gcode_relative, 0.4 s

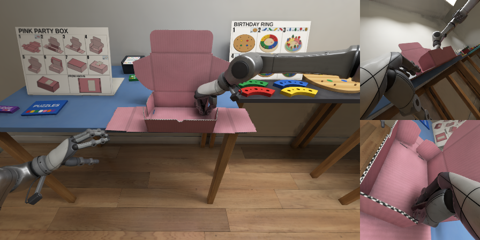R 627 -100 819, 14 -8 -99, 37 93 -2, 0, tips 17 40 134, 25 52 134, 6 55 134, -11 56 131. L 475 286 760, 48 -69 -54, -29 45 -84, 104, tips 9 10 133, 25 -111 135, 6 -112 135, -11 -113 131. Base. Head 0 41. Camera 136 1 1206, 75 0 -66, 0 -100 0

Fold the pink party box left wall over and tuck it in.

T2 G91 G1 X1.9 Y-11.8 Z-22.3 A-7.6 B-5.0 C2.3 S103.7
